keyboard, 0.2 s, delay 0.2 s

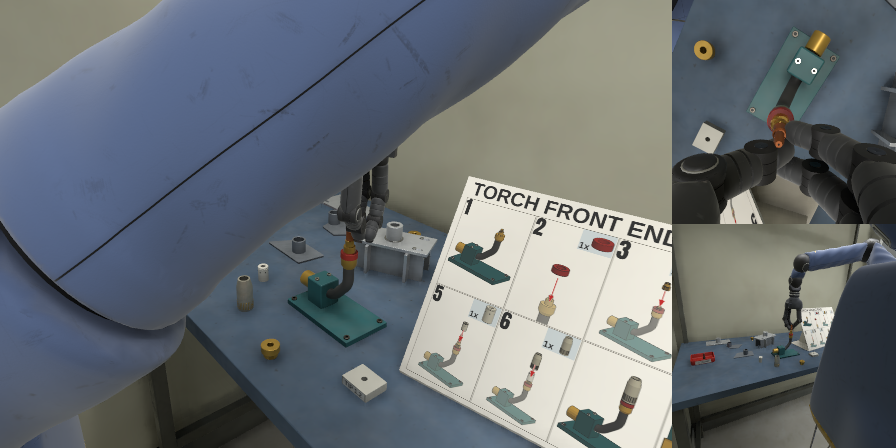R 44 321 699, 1 100 -1, 40 0 92, 0, tips 0 -3 174, 15 9 177, -15 3 175. Camera 495, 1 41 91, 100 -2 0

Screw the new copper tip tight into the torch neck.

> middle 0 -2 0
